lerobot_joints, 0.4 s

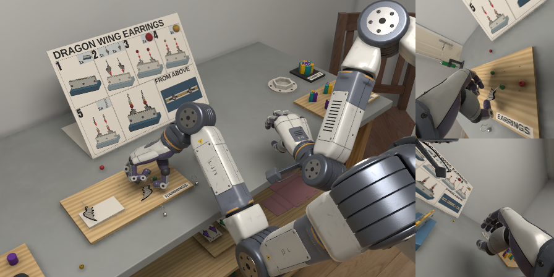R joints 102 -17 -133 108 -145 115 -34, 501 51 99, 73 -18 -65, 65 -11 76, 30, tips 15 24 124, 21 69 125, 4 69 125, -12 70 122, -27 72 109. L joints 27 4 3 100 -38 -103 21, 546 383 31, -21 25 -94, -66 -75 -5, 18, tips 17 -24 107, 17 -70 108, 6 -43 74, -10 -40 66, -21 -39 60. Torso joints 682. Base. Camera -148 599 715, 70 -39 -60, -48 -88 0
{"right_j1.pos": 101.6, "right_j2.pos": -17.1, "right_j3.pos": -132.9, "right_j4.pos": 108.4, "right_j5.pos": -145.2, "right_j6.pos": 115.2, "right_j7.pos": -34.4, "right_grip.pos": 31, "right_thumb_x.pos": 14.8, "right_thumb_y.pos": 24.5, "right_thumb_z.pos": 124.5, "right_index_x.pos": 21.0, "right_index_y.pos": 69.1, "right_index_z.pos": 125.2, "right_middle_x.pos": 4.1, "right_middle_y.pos": 68.9, "right_middle_z.pos": 125.2, "right_ring_x.pos": -12.4, "right_ring_y.pos": 70.0, "right_ring_z.pos": 121.8, "right_little_x.pos": -27.2, "right_little_y.pos": 72.1, "right_little_z.pos": 109.3, "left_j1.pos": 26.7, "left_j2.pos": 4.1, "left_j3.pos": 3.0, "left_j4.pos": 99.9, "left_j5.pos": -38.3, "left_j6.pos": -103.0, "left_j7.pos": 21.3, "left_grip.pos": 19, "left_thumb_x.pos": 17.1, "left_thumb_y.pos": -23.9, "left_thumb_z.pos": 106.5, "left_index_x.pos": 17.1, "left_index_y.pos": -70.1, "left_index_z.pos": 107.9, "left_middle_x.pos": 6.2, "left_middle_y.pos": -43.5, "left_middle_z.pos": 74.4, "left_ring_x.pos": -9.6, "left_ring_y.pos": -40.3, "left_ring_z.pos": 66.4, "left_little_x.pos": -21.4, "left_little_y.pos": -39.0, "left_little_z.pos": 59.9, "t1.pos": 682.5, "forward.pos": 0.0, "left.pos": 0.0, "turn_left.pos": 0.0}

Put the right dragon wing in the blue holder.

{"right_j1.pos": 101.6, "right_j2.pos": -17.2, "right_j3.pos": -132.8, "right_j4.pos": 108.3, "right_j5.pos": -145.2, "right_j6.pos": 115.2, "right_j7.pos": -34.4, "right_grip.pos": 31, "right_thumb_x.pos": 15.3, "right_thumb_y.pos": 23.8, "right_thumb_z.pos": 124.3, "right_index_x.pos": 20.9, "right_index_y.pos": 69.3, "right_index_z.pos": 125.3, "right_middle_x.pos": 4.1, "right_middle_y.pos": 68.9, "right_middle_z.pos": 125.2, "right_ring_x.pos": -12.5, "right_ring_y.pos": 70.5, "right_ring_z.pos": 121.8, "right_little_x.pos": -27.4, "right_little_y.pos": 72.4, "right_little_z.pos": 109.2, "left_j1.pos": 25.8, "left_j2.pos": 3.6, "left_j3.pos": 2.9, "left_j4.pos": 98.1, "left_j5.pos": -38.5, "left_j6.pos": -100.9, "left_j7.pos": 23.3, "left_grip.pos": 19, "left_thumb_x.pos": 16.7, "left_thumb_y.pos": -24.1, "left_thumb_z.pos": 106.5, "left_index_x.pos": 16.4, "left_index_y.pos": -69.6, "left_index_z.pos": 107.2, "left_middle_x.pos": 6.1, "left_middle_y.pos": -43.9, "left_middle_z.pos": 74.7, "left_ring_x.pos": -9.6, "left_ring_y.pos": -40.3, "left_ring_z.pos": 66.5, "left_little_x.pos": -21.3, "left_little_y.pos": -39.0, "left_little_z.pos": 60.0, "t1.pos": 682.4, "forward.pos": 0.0, "left.pos": 0.1, "turn_left.pos": 0.0}
